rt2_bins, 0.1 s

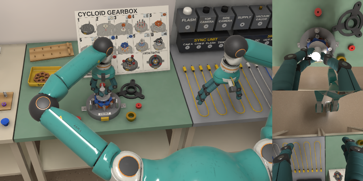R 346 -136 205, 0 0 -100, 0 100 0, 126, tips 0 -75 146, 12 74 147, -12 74 147. L 516 275 98, 1 3 -100, -7 -100 -3, 5, tips 0 12 143, 12 -15 146, -12 -6 144. Base. Camera -420 301 1081, 68 -12 -72, -13 -99 4

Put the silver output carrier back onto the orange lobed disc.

0 128 128 128 128 128 128 0 128 128 128 128 128 128 128 128 128 127 128 127 128 128 128 255 128 128 128 128 128 128 128 128 128 128 128 128
